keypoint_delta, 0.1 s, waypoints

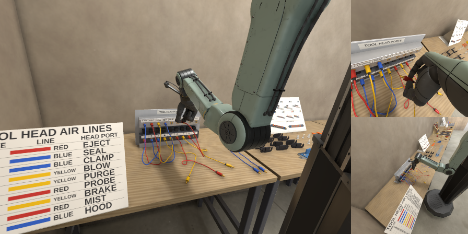R 46 298 771, -26 97 -3, 59 18 79, 1, tips 22 41 128, 25 68 130, 8 54 76, -13 52 67. Base. Camera 491, 2 32 95, 100 -6 0

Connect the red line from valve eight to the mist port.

R479479511503501520503499508t501505498i500496498m500500500r500500500 B499500500
